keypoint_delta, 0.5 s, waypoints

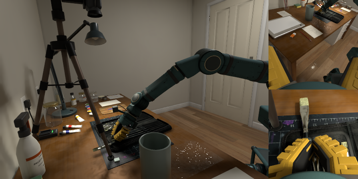R -102 342 576, -61 74 -28, -50 -8 86, 0. L 749 55 60, -86 30 42, 44 -2 90, 87. Camera 383, -1 21 98, 100 6 0

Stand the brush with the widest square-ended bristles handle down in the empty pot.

R483501490499500500499500501 L499500500502501504498501496
